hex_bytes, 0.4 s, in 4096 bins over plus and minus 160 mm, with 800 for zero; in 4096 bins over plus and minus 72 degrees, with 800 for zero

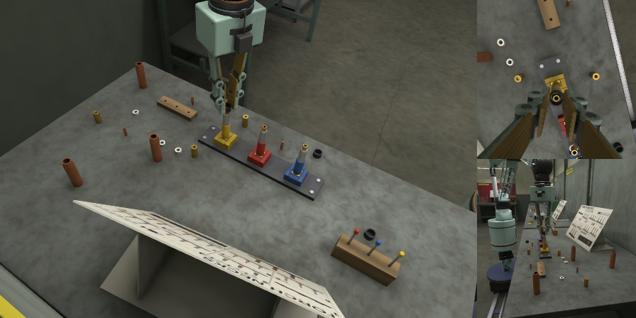R 5 540 644, 0 100 0, 84 0 54, 23. Base. Camera 699, 5 76 65, 100 -6 0

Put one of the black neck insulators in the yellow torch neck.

7E78078AB800800800FF4800800800
